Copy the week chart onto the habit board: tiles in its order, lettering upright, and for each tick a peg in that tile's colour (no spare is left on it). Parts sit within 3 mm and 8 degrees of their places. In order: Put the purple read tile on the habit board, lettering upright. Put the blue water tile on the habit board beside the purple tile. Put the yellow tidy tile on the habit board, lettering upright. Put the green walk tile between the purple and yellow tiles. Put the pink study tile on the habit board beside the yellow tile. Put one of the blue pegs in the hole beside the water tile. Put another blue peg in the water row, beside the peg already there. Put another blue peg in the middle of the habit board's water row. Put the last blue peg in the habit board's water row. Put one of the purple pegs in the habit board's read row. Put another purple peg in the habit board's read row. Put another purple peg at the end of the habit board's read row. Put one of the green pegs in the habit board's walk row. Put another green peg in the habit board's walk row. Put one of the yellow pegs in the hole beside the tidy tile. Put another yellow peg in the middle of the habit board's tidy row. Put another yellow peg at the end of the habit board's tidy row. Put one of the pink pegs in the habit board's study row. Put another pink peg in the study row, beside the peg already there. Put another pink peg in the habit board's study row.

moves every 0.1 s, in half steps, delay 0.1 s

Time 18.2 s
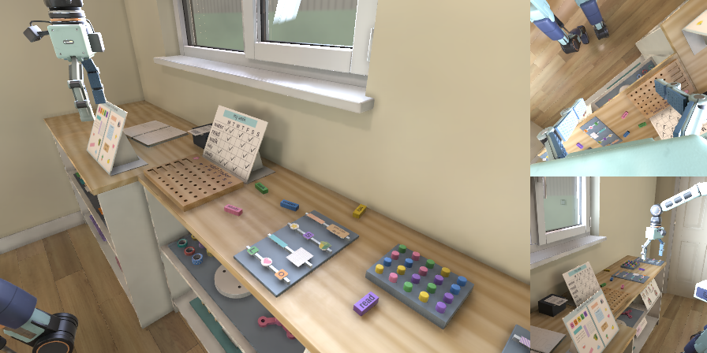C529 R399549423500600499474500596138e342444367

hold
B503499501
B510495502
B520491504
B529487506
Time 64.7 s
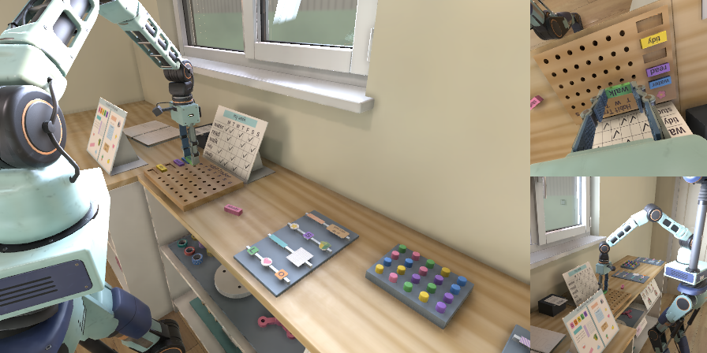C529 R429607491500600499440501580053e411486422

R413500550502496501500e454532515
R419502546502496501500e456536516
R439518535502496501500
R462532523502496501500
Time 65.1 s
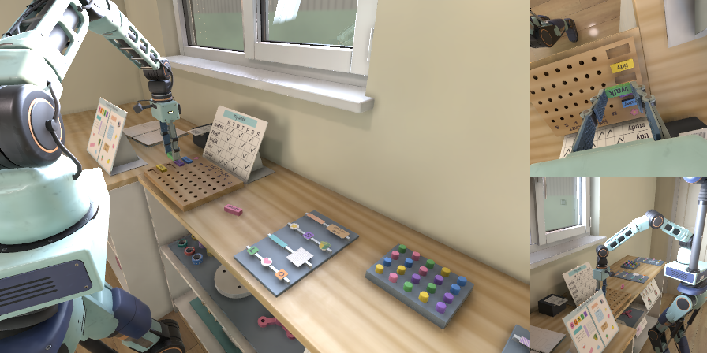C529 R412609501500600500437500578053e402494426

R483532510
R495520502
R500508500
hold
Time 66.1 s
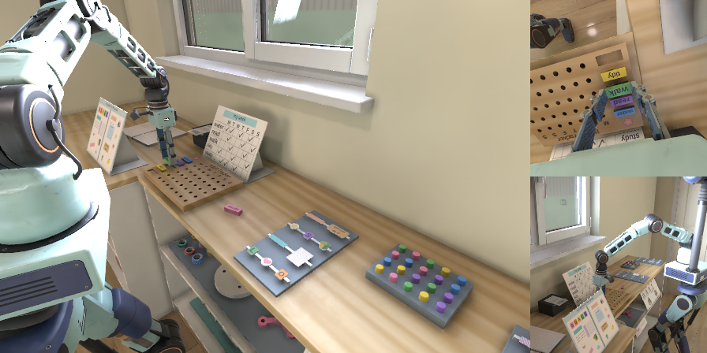C529 R410616502500600500436500577053e402499428

R502516501
R500514500
R500514500
R500510500
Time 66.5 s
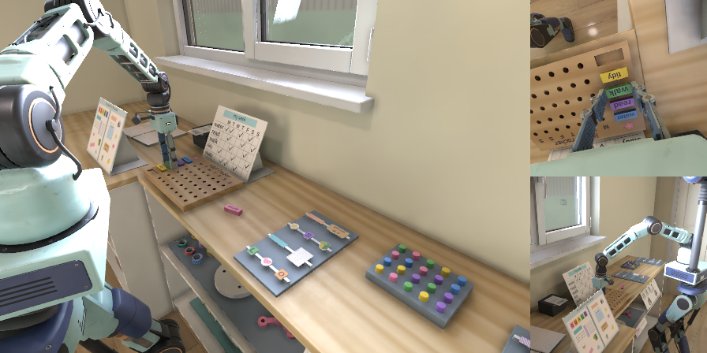C529 R411619502500600500436500577053e402501429

hold
hold
R500506500500500500514
R500506500500500500509
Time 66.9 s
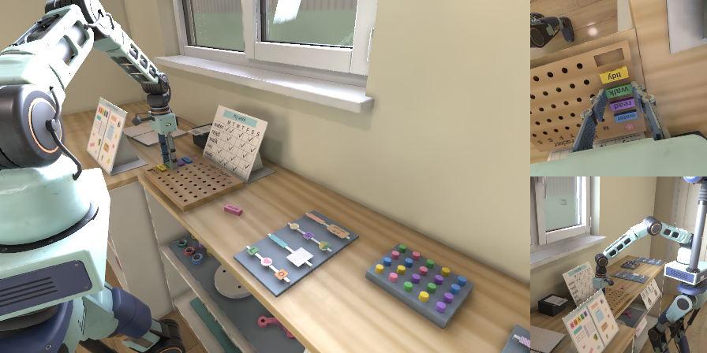C529 R411619502500600500436500577053e402501429

hold
hold
R500494500
R500474500
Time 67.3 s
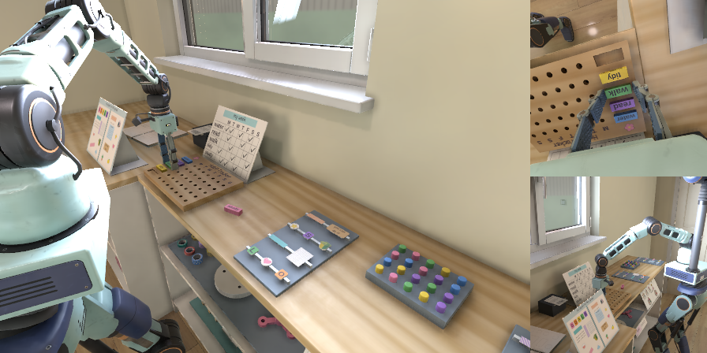C529 R411619502500600500436500577062e402501429

R508452491500498500507
R524438474500496500500
R545450452500494500500
R563474434500492500500
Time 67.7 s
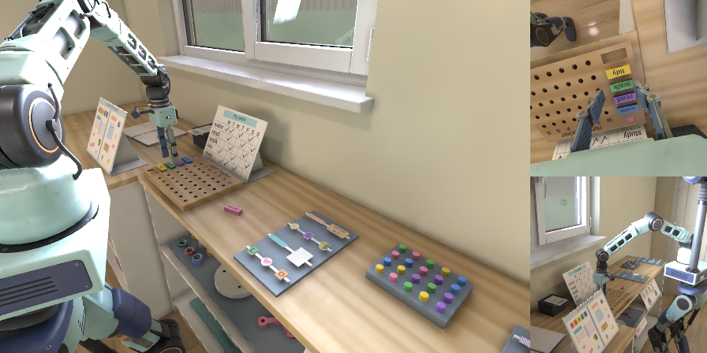C529 R414609498500600500435500576069e404489424

R572494424500492500500
R573500421498490499500
R573500422498490499500
R572500424498492499500
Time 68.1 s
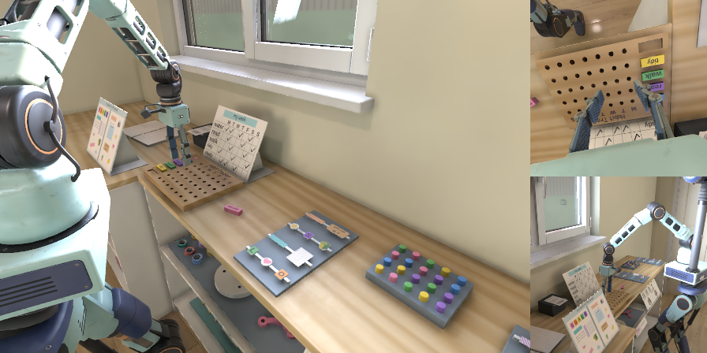C529 R430607481500600501429500571069e413478417

R573500422498490499500
R573500421498490499500
R574498423498492499500e541474472
R575500421498490499500e541476472
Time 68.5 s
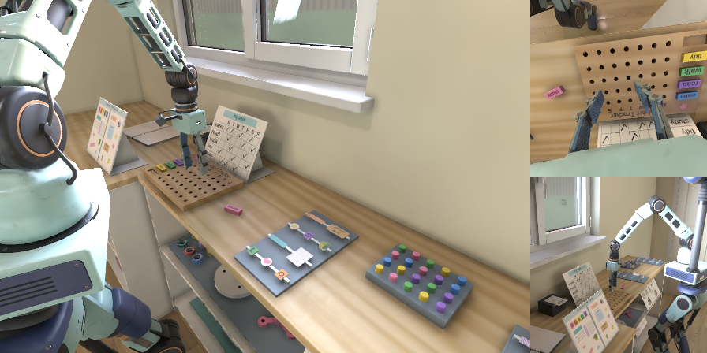C529 R446607464500600500425500566069e423470410

R573500422498490499500
R574500423498492499500
R573500422498492499500
R573502422500490500500
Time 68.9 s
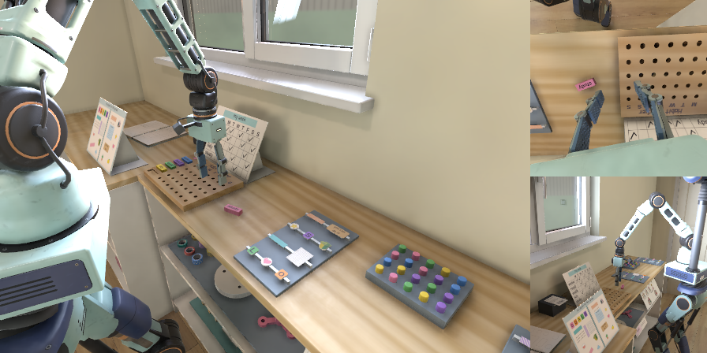C529 R462607447500600500420500560069e434466402

R561516435500490500500
R540536458498492499500
R520544478498494499500
R508532492
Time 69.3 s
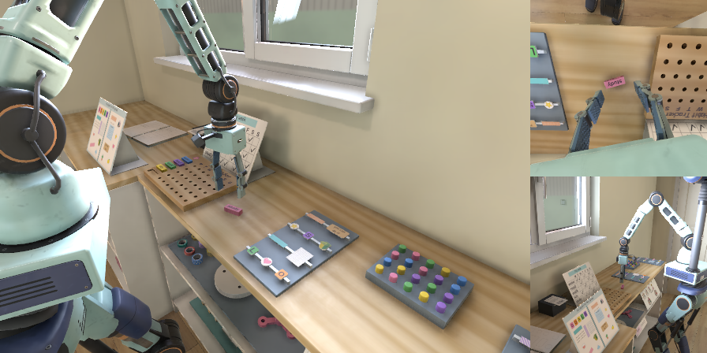C529 R473612434500600500416500554069e444468400

R502516496
R500506500
R499502502
hold
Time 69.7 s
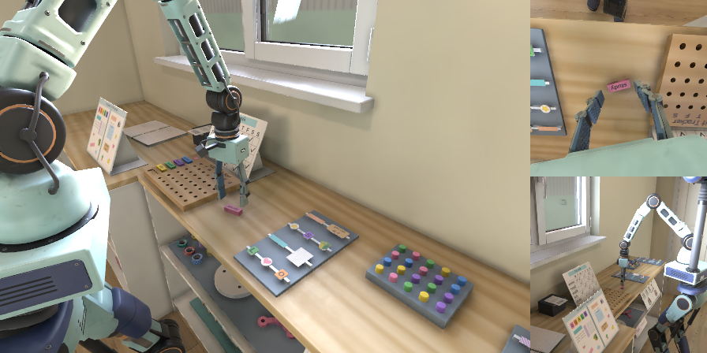C529 R474616434500600500416500554069e445469401

hold
hold
R500512500500498500500
R498524499
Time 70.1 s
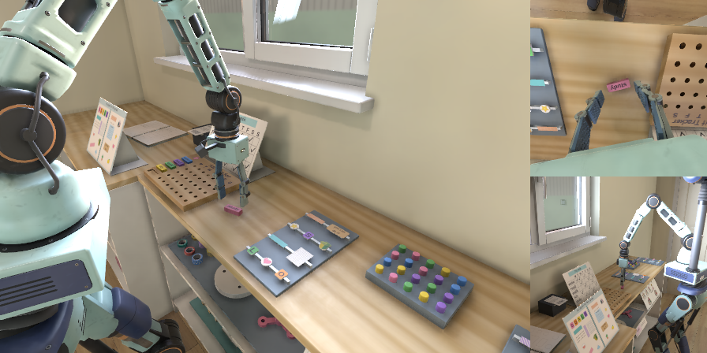C529 R474617434500600500415500553069e445470402

R498524499
R500520500
R502518501
R500518500
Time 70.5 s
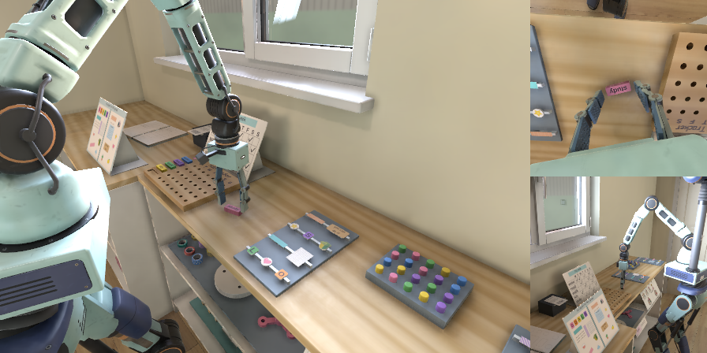C529 R474622434500600500415500553069e447473404

hold
R500502500
R500500500500500500475
hold
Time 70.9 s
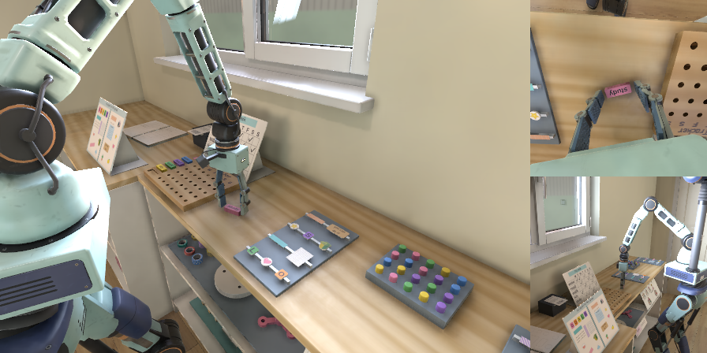C529 R474623434500600500415500553069e447474405

hold
hold
hold
hold
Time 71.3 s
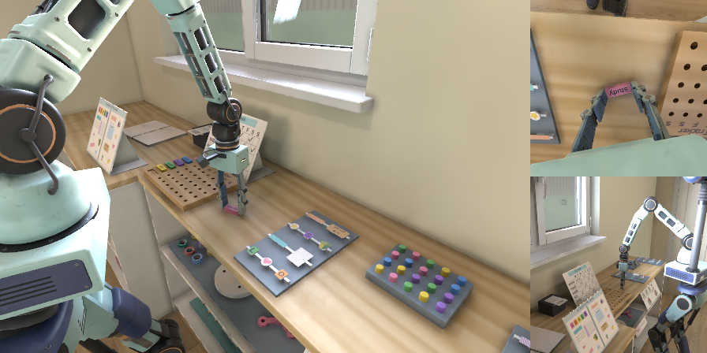C529 R474623434500600500415500553053e447474405

R500498500
R500488500
R501478498
R500466500
